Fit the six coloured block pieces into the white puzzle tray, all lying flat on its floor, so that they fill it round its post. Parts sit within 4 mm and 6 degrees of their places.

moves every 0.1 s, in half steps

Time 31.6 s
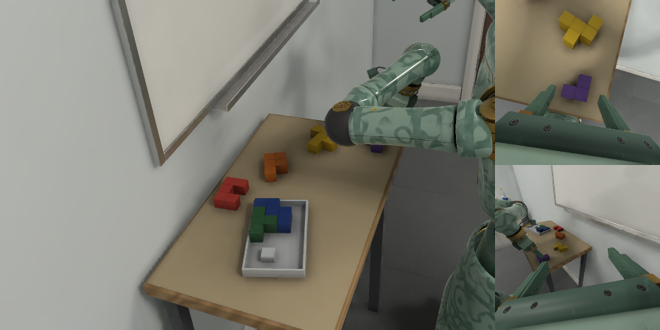C537 R595647618414528459452474584110e686680611 L564697545462591515537500593080e533653486

L496532498
L499536498500502500500
L502530499
L499522498
L499510498
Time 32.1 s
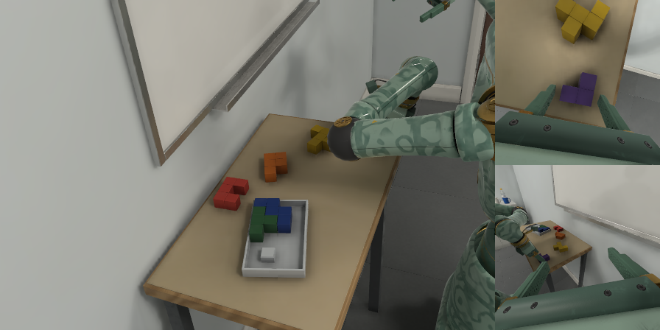C537 R595647618414528459452474584110e686680611 L563705545462591515538500593080e535661484

hold
hold
L502498499500500500460
L500498500500500500460
L500500500500500500460
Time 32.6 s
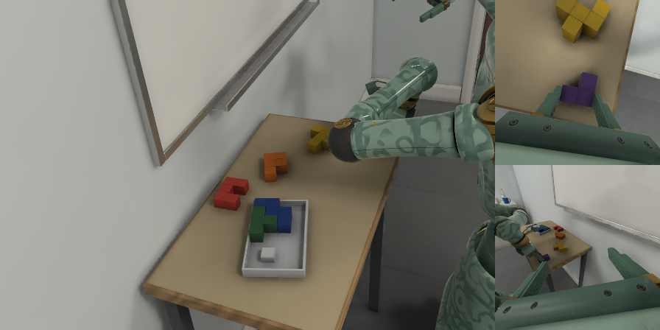C537 R595647618414528459452474584110e686680611 L563705545463591515538500593058e535661484

L500500500500500500490
L502496499500500500490
L502484499500500500490e499494503
L500470500e496478505
L498450497e489454505
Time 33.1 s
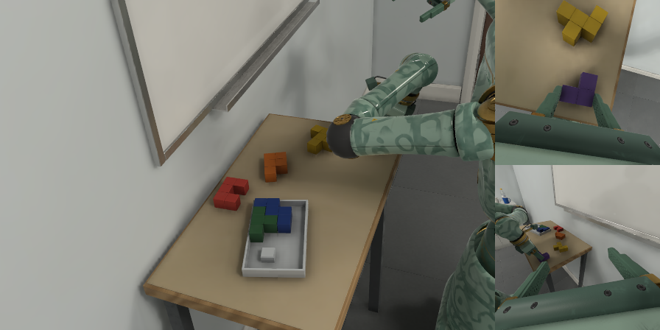C537 R595647618414528459452474584110e686680611 L563701545462591515538500593058e534659484

L492436488
L468444463500496500500
L446458440500494500500
L431474426500492500500e461484413
L428486421498490501500e467498404
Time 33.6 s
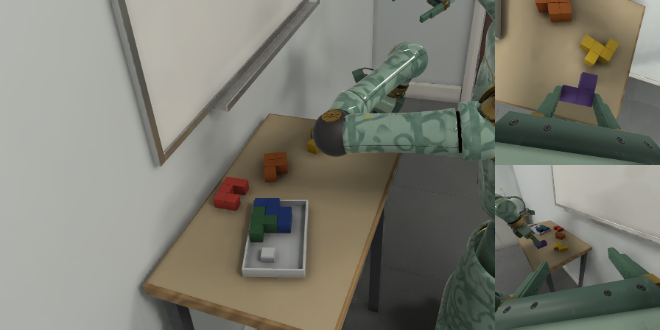C537 R595647618413528459452474584110e686680611 L551689531462591514534499594058e526648472

L428494421498488501500e476504398
L428494421498488501500e484508397
L428498421498488501500
L427500419498488501500
L428500421498490501500
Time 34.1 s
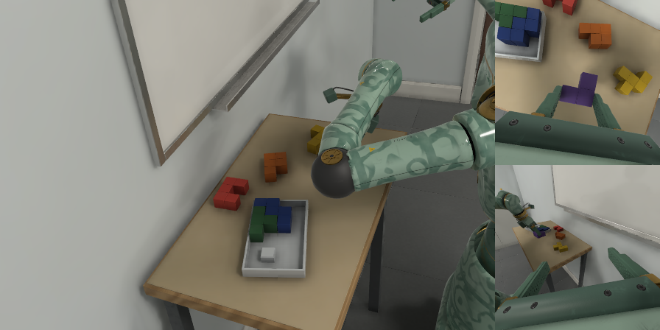C537 R595647618414528459452474584110e686680611 L531689510461591510524500597058e522651443

L430502420498490501500e517522400
L428504421498488501500e524526402
L430506424498488501500
L434506426498490501500
L441508433501492502500
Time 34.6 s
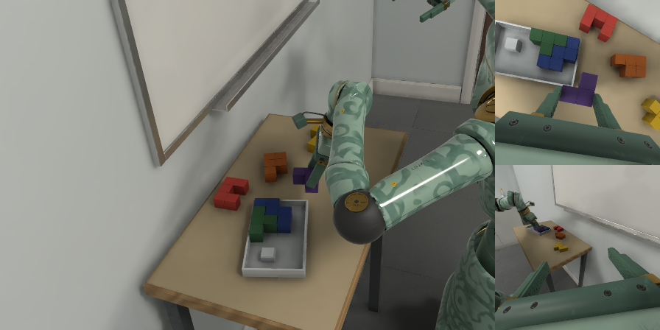C537 R595647618414528459452474584110e686680611 L513690489460592505514501599058e529656418

L452512446
L465516458
L477516472498498501500
L488516486
L495510496
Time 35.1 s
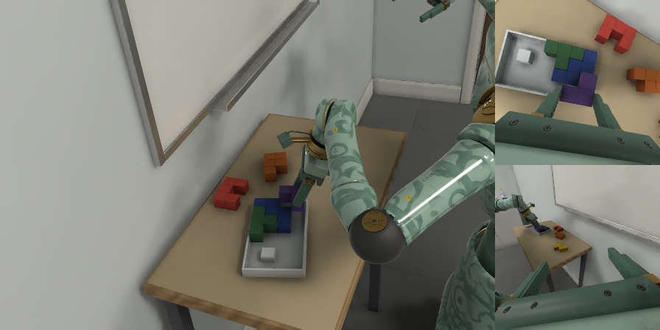C537 R595647618414528459452474584110e686680611 L505695481460591504512501599058e535658408

L499502498
hold
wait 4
L501502502501502502500
L502506503503502501500
L503506501
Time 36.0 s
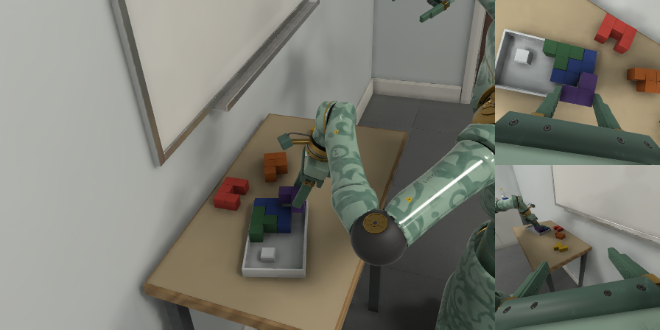C537 R595647618414528459452474584110e686680611 L505696482459591505513500599058e535659408

L502504499
L500506500
L500510500
L499512498
L499510498
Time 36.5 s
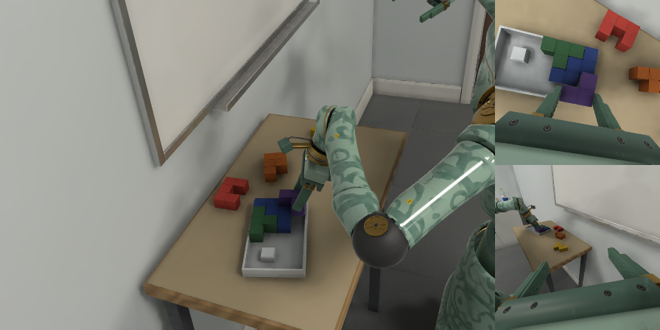C537 R595647618414528459452474584110e686680611 L505698482460591505513500599058e536660407

L499510498
L500514500
L500518500
L502520499
L502514499
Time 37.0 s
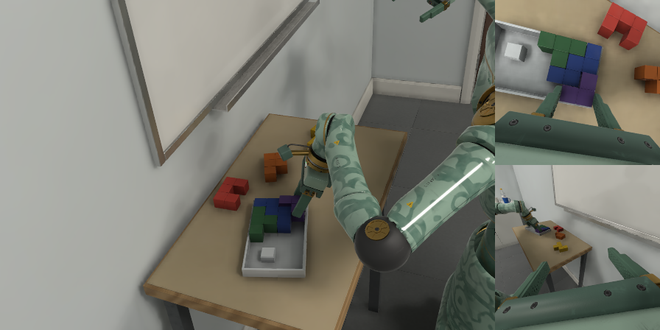C537 R595647618414528459452474584110e686680611 L505703481460591505513500599058e537662407

L500508500
hold
hold
hold
L502500499500500500513
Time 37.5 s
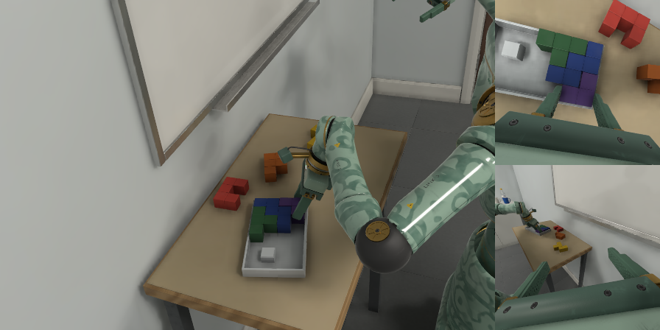C537 R595647618414528459452474584110e686680611 L505704481459591505513500599060e537663407

hold
hold
L500498500
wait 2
L500484500
L502468503500498500500
L509458513502494499500
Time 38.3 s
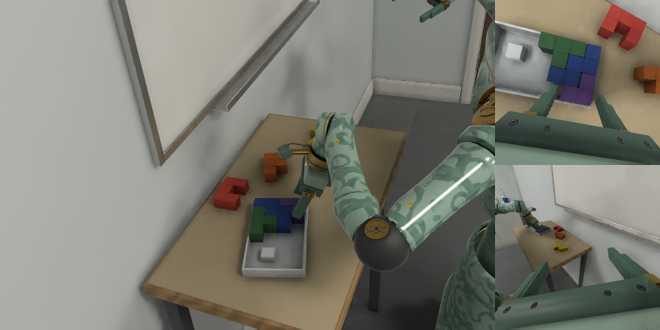C537 R595647618414528459452474584110e686680611 L505700482459591505513500599071e536661408

L512456526506488498500
L512466533512478497500
L514482536517470496500
L515490533517468496500
L513494530517468496500
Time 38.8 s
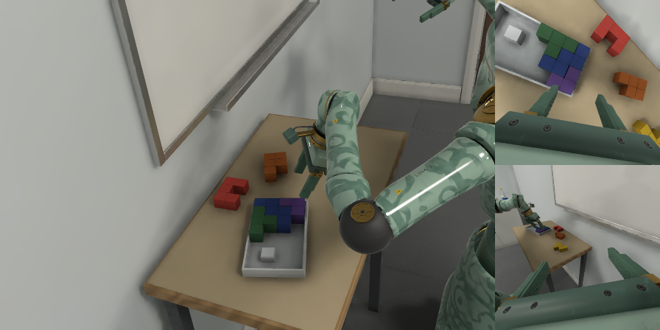C537 R595647618414528459452474584110e686680611 L509693490460592507491488599071e531658415

L511496527517468496500
L513496527517468496500
L513496527517470496500
L512496528518468495500
L512498528518468495500
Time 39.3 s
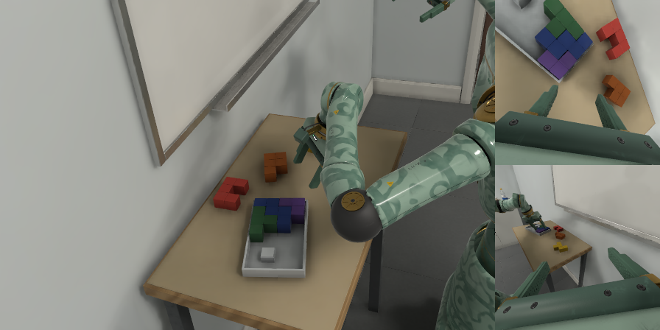C537 R595647618414528459452474584110e686680611 L512692498461592510461474588071e528658422

L513498527517468496500
L513496527516470494500
L512496528517470493500e495506525
L512498528517468493500
L512500526516468494500
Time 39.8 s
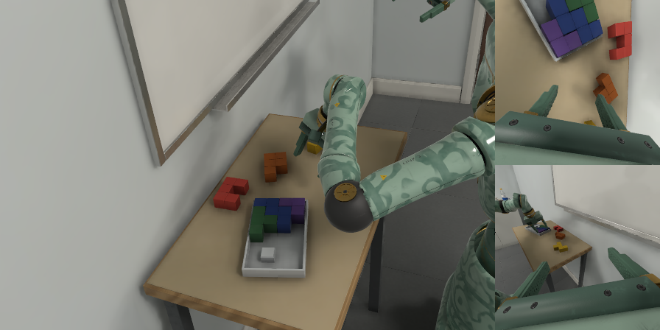C537 R595647618414529459452474584110e686680611 L515692506463592513435464567071e526658429

L513498527516468494500
L512496528517468493500
L512498528517468493500
L512498528517468493500
L513498527517468493500
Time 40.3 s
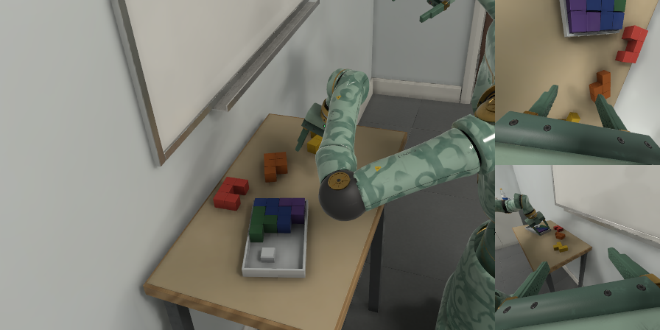C537 R595647618414529459452474584110e686680611 L518692513464592516416460538071e525657435

L513500527516468494500
L512500528514468493500
L512498528516468492500
L513498527516470492500
L513500527516470492500
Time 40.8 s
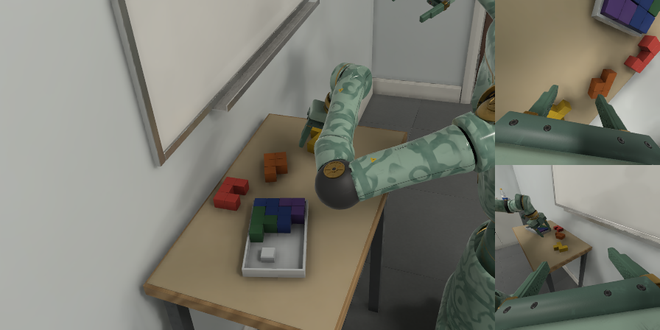C537 R595647618414529459452474584110e686680611 L521692521465592518407463505071e524656442

L512500528516468492500e501508523
L512500528516468492500
L511500527516468492500
L512500528516468492500
L513500527514470493500
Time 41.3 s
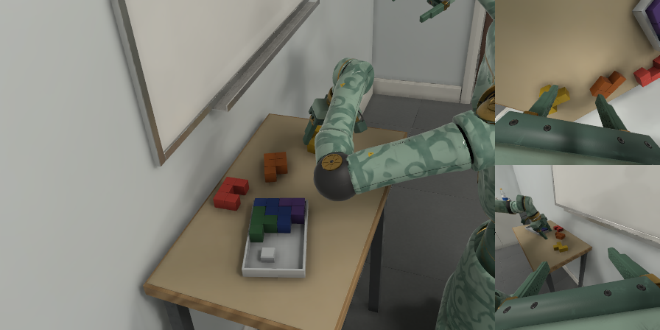C537 R595647618414529459452474584110e686680611 L524692529466591521408473471071e524657449

L513500527514470493500
L511502527516468492500
L511502527515468490500
L513500527515470490500
L513500527515470490500
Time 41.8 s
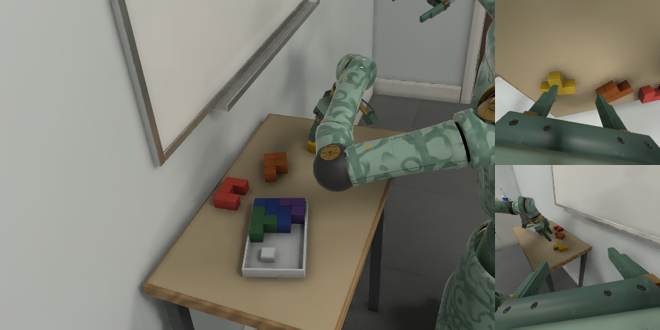C537 R595647618414529459452474584110e686680611 L527693537466591524420486442071e524657456

L513502530515470490500
L514504532513474491500
L515506533510478493500e508514531
L515508533508482494500
L512510528
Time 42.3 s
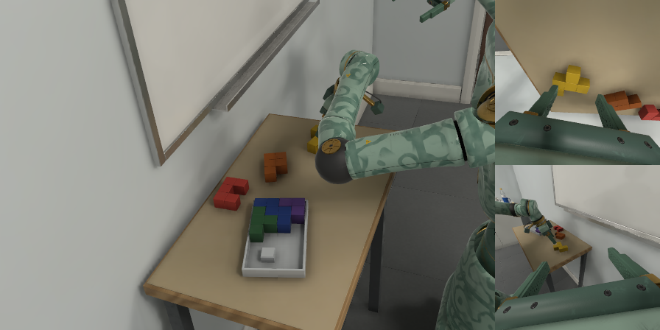C537 R595647618414529459452474584110e686680611 L531694546468591526436499423071e526659464

L509512518503498501500
L506508508
hold
L500498500
hold
hold
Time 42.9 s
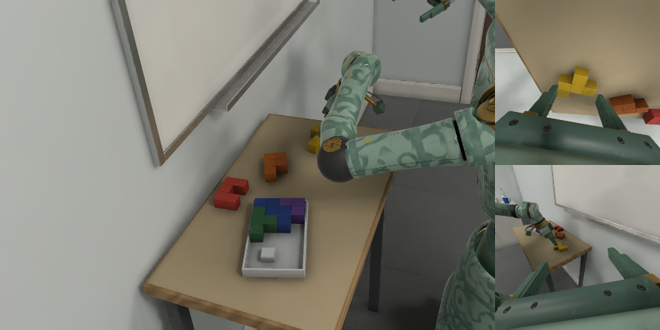C537 R595647618414528459452474584110e686680611 L532696548467591527436500423071e527660466

L500512500500500500478
L500526500
L499534498500502500500
L501536497
L502532499
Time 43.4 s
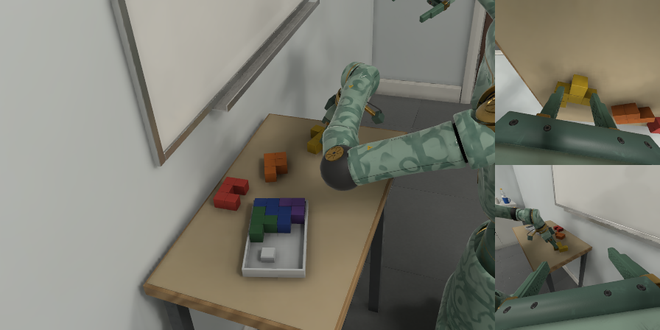C537 R595647618414528459452474584110e686680611 L532704548468591527436500423049e529665465

L502524499
L502512499
hold
hold
L500498500500500500460
L500498500500500500460
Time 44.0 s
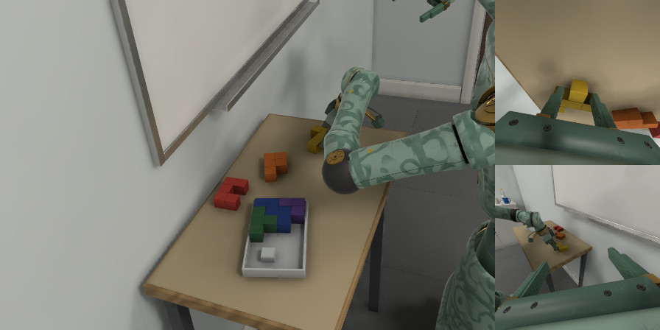C537 R595647618414528459452474584110e686680611 L532706548468591527436500423040e529667464

L500498500500500500460
hold
L502496499
L502484499
L499468498
L498448494
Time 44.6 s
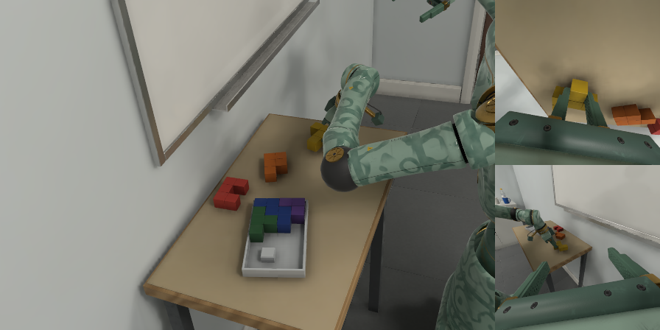C537 R595647618414528459452474584110e686680611 L531703548468591527436500423028e528665465

L496434483500504500500
L483442453500512500500
L469460422500518500500
L462476407502526499500e493506389
L463488405500532500500e505514381
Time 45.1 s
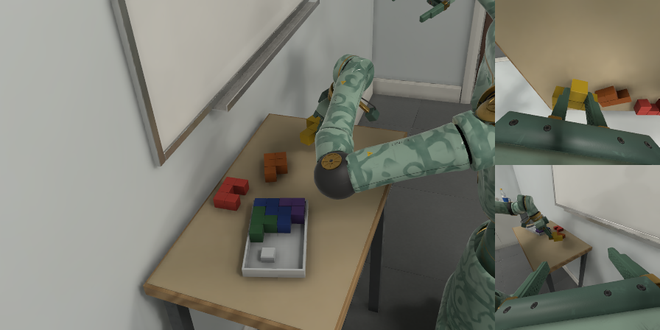C537 R595647618414528459452474584110e686680611 L526690534472590532426501433028e524659448

L461492401498534501500e514510380
L459494400498534501500e522506382
L461496401500534500500
L461498401500534500500
L462498400498534501500
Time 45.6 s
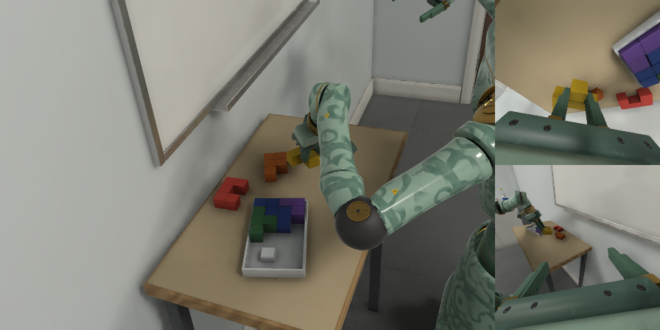C537 R595647618413528459452474584110e686680611 L515689507484591539408500461028e531660416

L462500403498532501500
L462500403500532500500
L462502403500534500500
L461504401499534503500
L462506403499534503500
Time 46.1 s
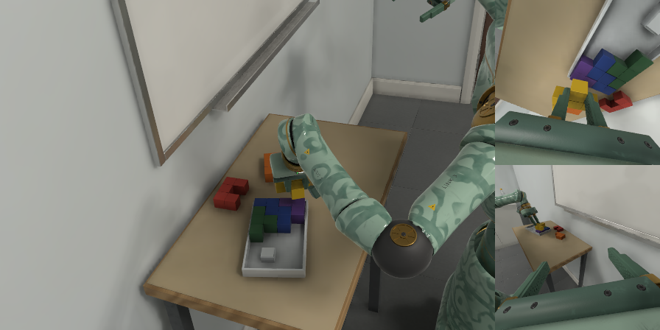C537 R595647618413528459452474584110e686680611 L505690480497591542400500492028e543654395

L465506408498530501500
L467508418498524501500
L473512431498516501500
L481516446498510501500
L486516464
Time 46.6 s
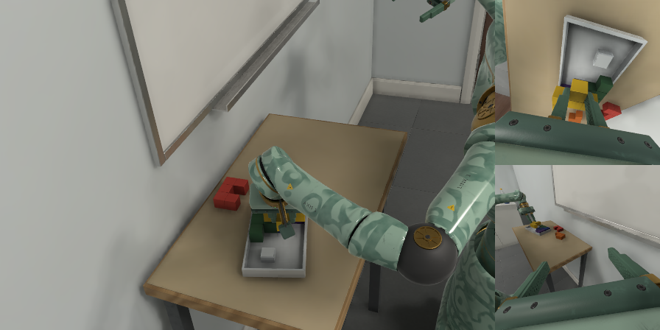C537 R595647618414528459452474584110e686680611 L496693459505591542401500512028e548650389

L492518481
L497510492
hold
hold
hold
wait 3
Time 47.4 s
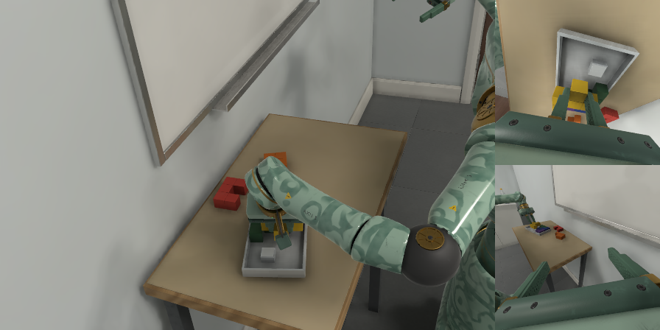C537 R595647618414528459452474584110e686680611 L495695456505591541401500512028e549650388

L503504501502500499500
L504508502
L503510501
L502508499
L502508499
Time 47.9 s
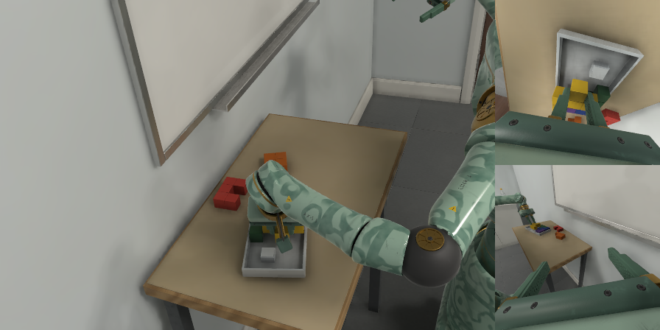C537 R595647618414528459452474584110e686680611 L496698457505591542401500512028e549651388

L500510500
L500510500
L500510500499498498500
L500510500
L500512500
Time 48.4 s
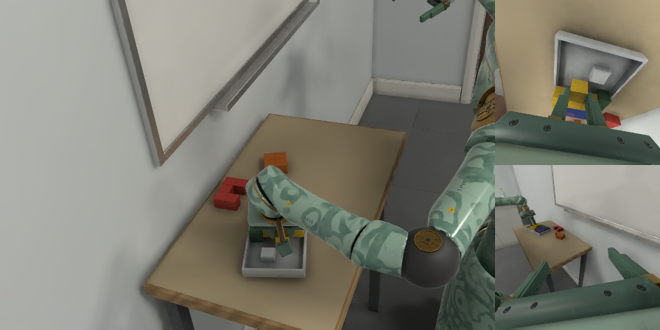C537 R595647618414528459452474584110e686680611 L496701457506591541401501511028e549652389

L501518502501502502500
L501520502
L500514500
L500506500
hold
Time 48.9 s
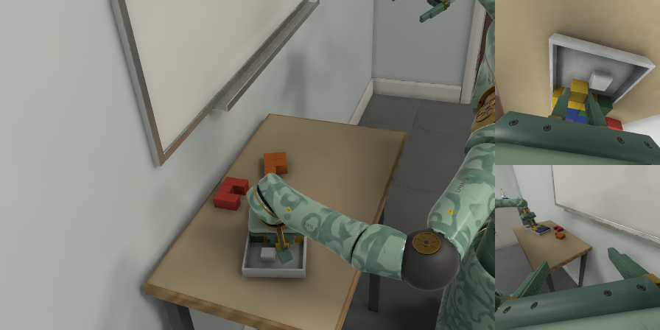C537 R595647618414528459452474584110e686680611 L496705457506591542401501512028e549653389

hold
hold
L502502499500500500527
hold
L500500500
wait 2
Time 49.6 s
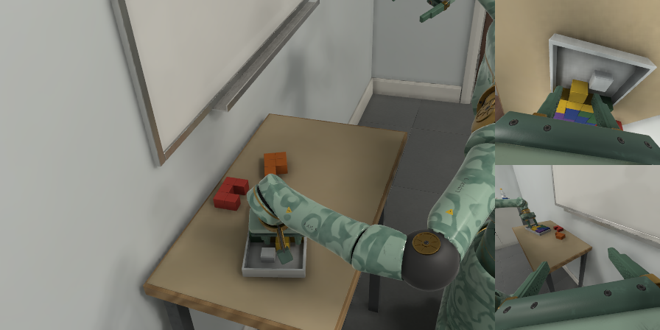C537 R595647618414528459452474584110e686680611 L496705457506591542401501512055e549653389

hold
L502484499
L502466503
L499452517
L500446536
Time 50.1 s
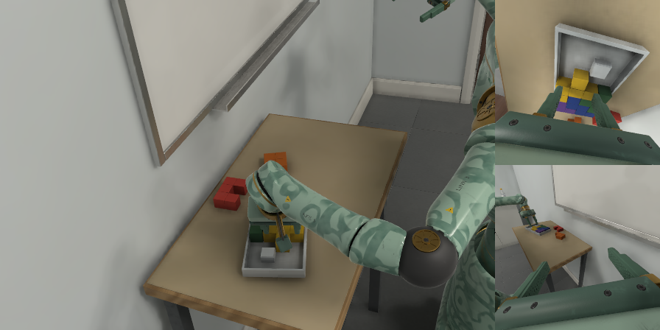C537 R595647618413528459452474584110e686680611 L496697460506591542401501512055e548652390

L499456568500498500500
L501472595500494500500
L500486608500494500500
L500492608500494500500
L500496608502494499500
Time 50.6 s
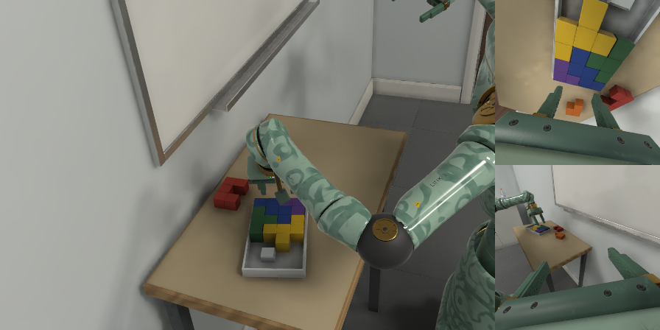C537 R595647618414529459452474584110e686680611 L495692486504591541400501507055e537658405

L499498607502494499500
L500500608501494502500
L499502607501494502500
L500506601501494502500
L500508594501494502500
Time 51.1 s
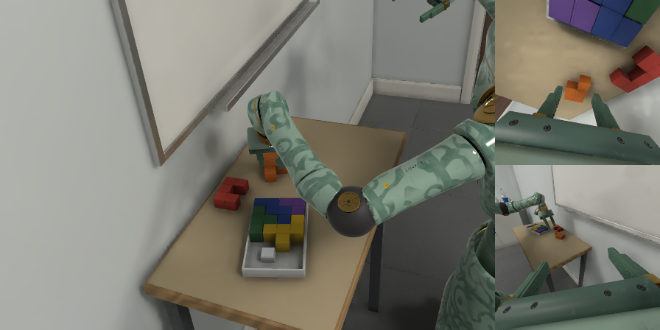C537 R595647618414529459452474584110e686680611 L495693515501591542400501502055e528662428

L500508579
L499510560501496502500
L499514539
L500514522
L501508509
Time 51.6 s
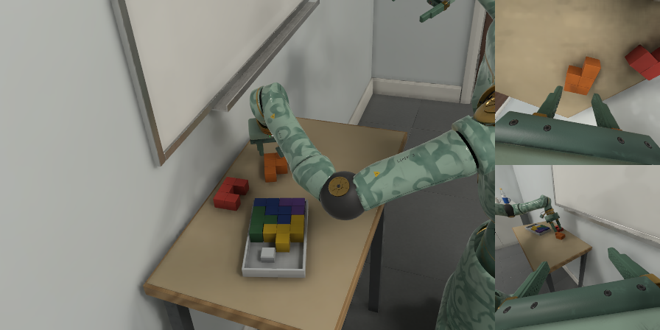C537 R595647618414529459452474584110e686680611 L495696528500591542400500500055e526663441

hold
hold
hold
hold
L500512500500502500524
L500524500
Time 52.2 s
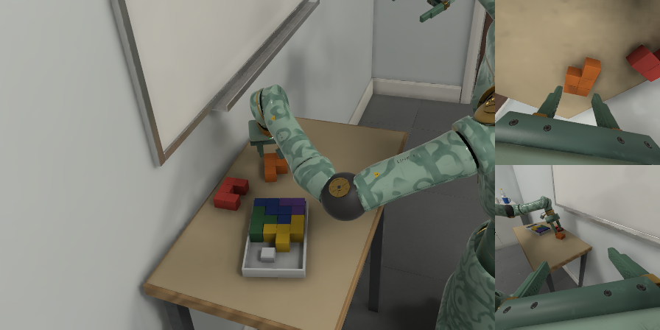C537 R595647618413528459452474584110e686680611 L495698528500591542400500501055e526664442

L500532500500502500500
L500536500
L500530500
L500522500
L502510499
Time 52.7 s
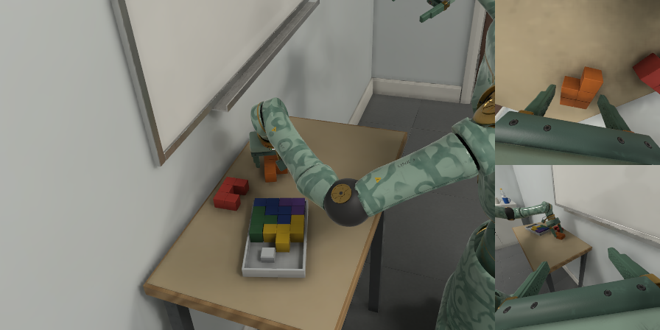C537 R595647618414528459452474584110e686680611 L494706528500591542400500501079e528668442

L502502499
hold
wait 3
L500500500500500500460
L500500500500500500460
L502498499500500500460
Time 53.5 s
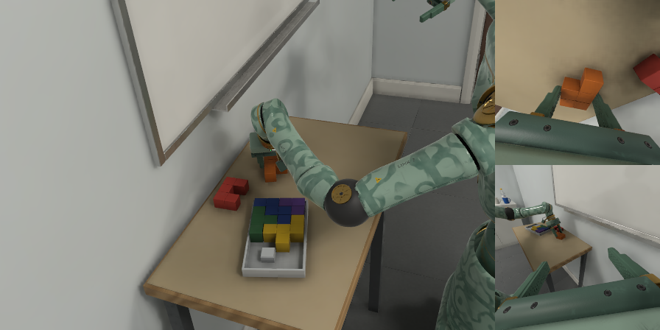C537 R595647618414528459452474584110e686680611 L494706528500591542400500501059e528668442

L502498499500502500490
L502490499500502500490
L500476500502500499490
L501456497500502500500
L502436489500506500500
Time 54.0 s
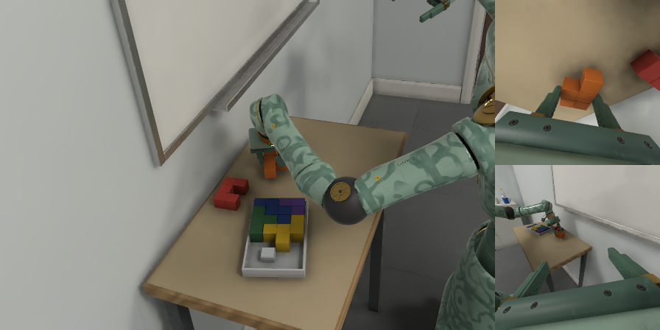C537 R595647618414528459452474584110e686680611 L494701528501591542400500502059e527666442

L502438477500514500500
L503454464500526500500
L502474460500536500500
L502486463500538500500
L502492467500538500500
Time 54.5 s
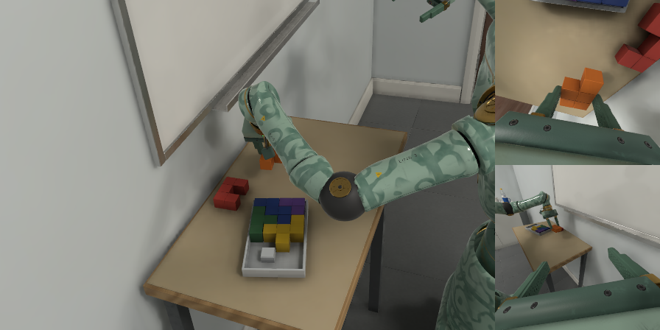C537 R595647618414528459452474584110e686680611 L495691519511591541404500527059e525660437

L502494470500538500500
L503494472500538500500
L503496472500536500500
L503496472500536500500
L503496472500538500500
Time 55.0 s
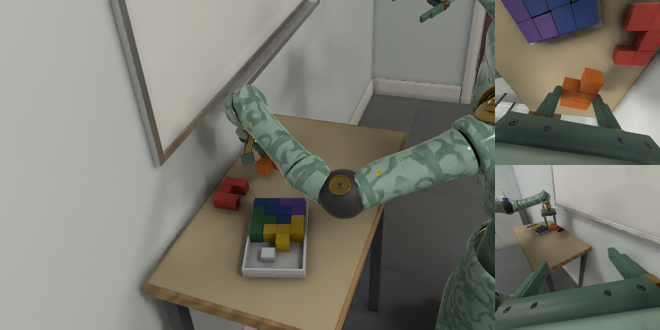C537 R595647618414528459452474584110e686680611 L495689511525591534419500559059e525658437

L503498472500538500500
L503498472500536500500
L502496470500536500500
L502496470500538500500
L503498472500538500500
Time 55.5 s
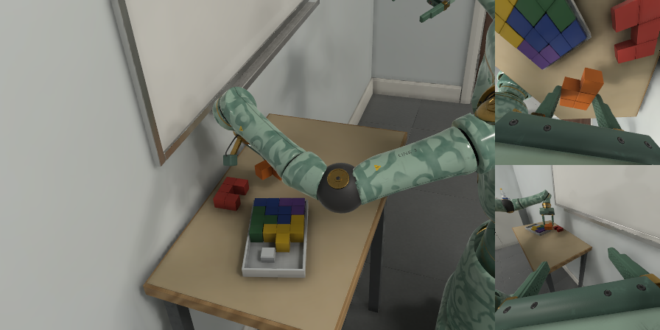C537 R595647618414528459452474584110e686680611 L496689503536590524446500584059e524655438

L503498472500536500500
L502496470500536500500
L502498470498538501500e496480501
L503498472498538501500e495472496
L503496472500538500500e496468493
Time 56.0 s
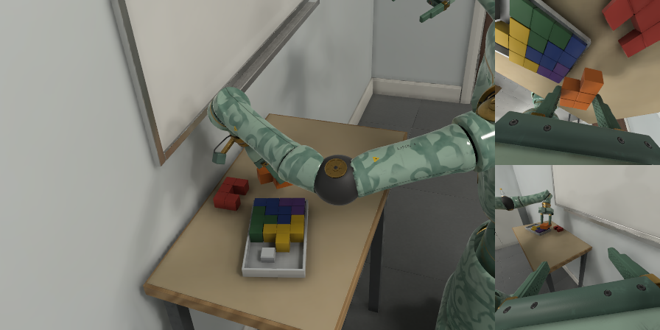C537 R595647618414528459452474584110e686681611 L496689495542591509479500598059e523651439

L503496472501536502500e497470492
L502498470501536502500e497472492
L502498470500536500500e497472495
L503498472500536500500e497472495
L503498472500538500500e499474496
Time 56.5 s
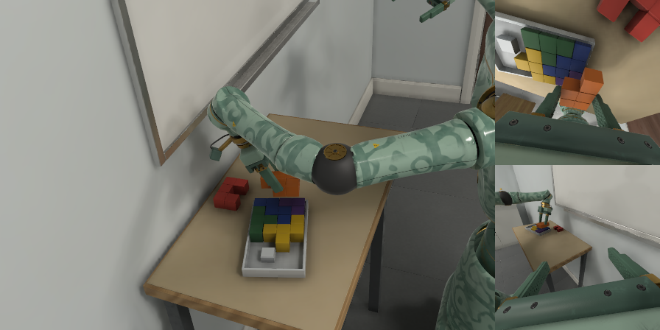C537 R594647618414528459452474584110e686680611 L496689487542591494515500599059e522643437

L503498472500536500500e499476496
L502500470500536500500e498476494
L500500471500538500500e501478490
L500498471500538500500e502478489
L503498472500536500500e502480489
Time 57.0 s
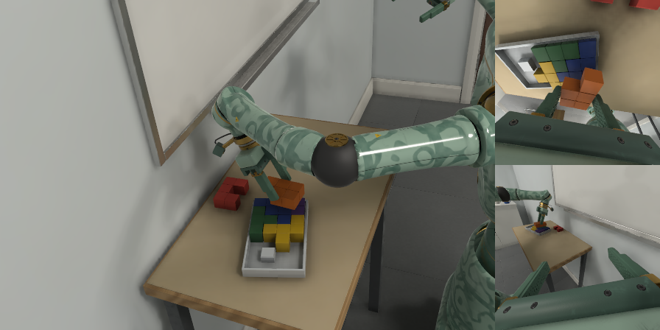C537 R594647618414529459452474584110e686680611 L497689480538590480549499587059e522637434

L503498472500536500500e503484486
L502500470500538500500e503488483
L502500470498538501500e505490482
L503498472498538501500e505490482
L503500472500536500500e506490479
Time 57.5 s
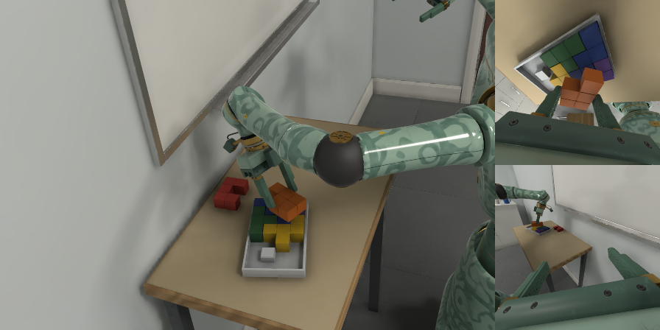C537 R595647618414528459452474584110e686680611 L497689471528590467577500564059e523633430

L503500472500536500500e506490477
L502500470500536500500e507496474
L502500470500536500500e507502474
L502500470500538500500e508498473
L503500472500538500500e510498472
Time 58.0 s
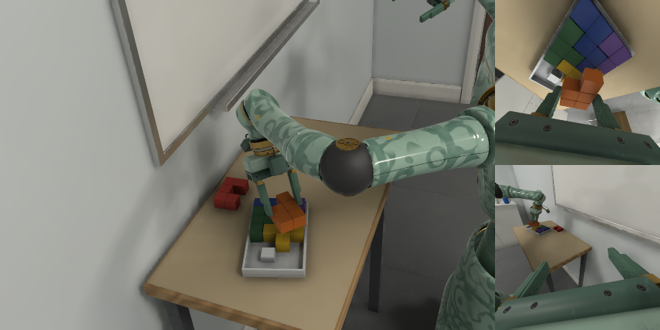C537 R595647618414528459452474584110e686680611 L498690463515590460594499533059e525632422

L503500472500536500500
L502502470500536500500
L502504467499536498500
L503504464497534499500
L503508462498528501500
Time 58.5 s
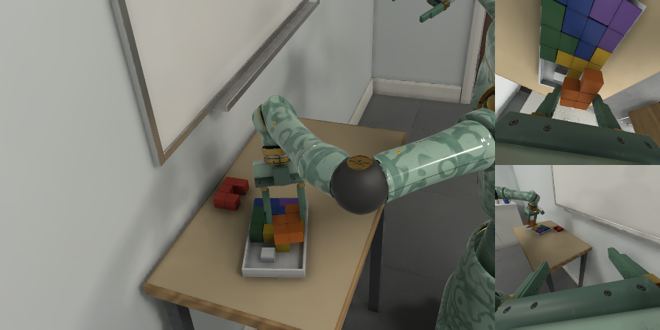C537 R595647618414528459452474584110e686680611 L498691455501590457600499499059e529635413

L502512460500522500500
L501514466500516500500
L502518477
L502514489500502500500
L501506494
